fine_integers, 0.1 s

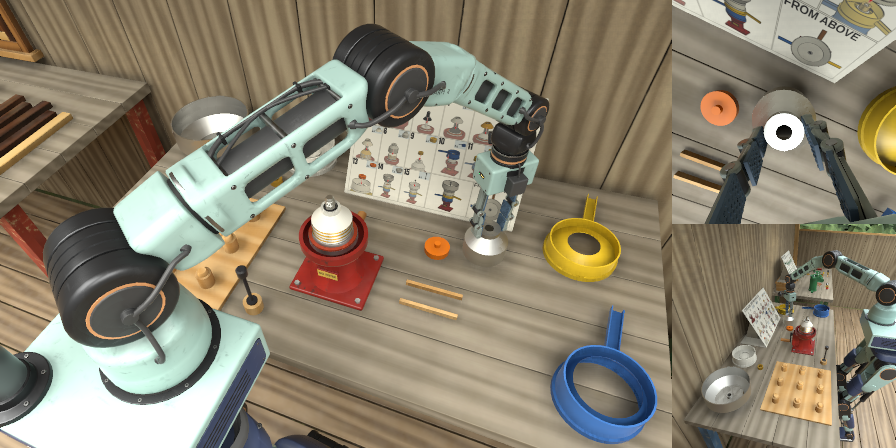R 581 -350 81, 0 0 -100, 63 -77 0, 47. Base. Camera -133 -340 815, 61 30 -73, 37 -92 -7
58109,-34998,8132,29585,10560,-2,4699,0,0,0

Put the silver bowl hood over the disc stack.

57509,-33698,11532,29580,10560,5,3501,-11,-5,1
